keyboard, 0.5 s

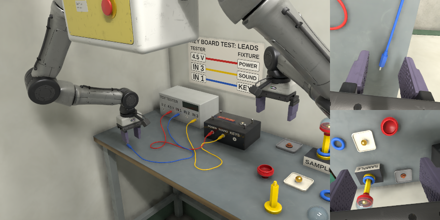R 324 405 891, 0 100 0, -69 0 72, 94. L -180 594 1138, 0 100 0, -81 0 -59, 46. Camera 655, -3 39 92, 100 7 0

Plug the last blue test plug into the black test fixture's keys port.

L> a5 f16 w3 i1 e3 j1 x24
